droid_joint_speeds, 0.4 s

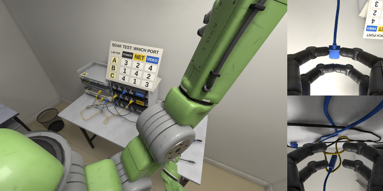R joints -38 -10 18 73 -34 -41 -25, 549 40 844, 84 14 -53, -17 99 0, 26, tips 18 -21 131, 18 21 130, -18 21 131, -18 -21 130. L joints -38 51 83 30 29 -153 -13, 558 -2 1546, 78 6 -62, -8 100 0, 15, tips 18 14 130, 18 -17 130, -18 -5 132, -18 5 131. Torso joints 799. Base. Head 25 41. Camera 109 35 1653, 68 32 -66, 42 -91 0

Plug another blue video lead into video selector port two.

[0.04, 0.07, -0.01, -0.07, 0.02, 0.04, -0.06, 0.80, 0.000, 0.000, 0.000, 0.000, 0.000, 0.000, 0.000, 0.000, 0.000, 0.000, 0.000, 0.000, 0.00, 0.00, 0.00, 0.00, 0.00, 0.00, 0.00, 1.00, 0.000, 0.000, 0.000, 0.000, 0.000, 0.000, 0.000, 0.000, 0.000, 0.000, 0.000, 0.000, 0.000, 0.000, 0.000, 0.000, 0.00, 0.00]
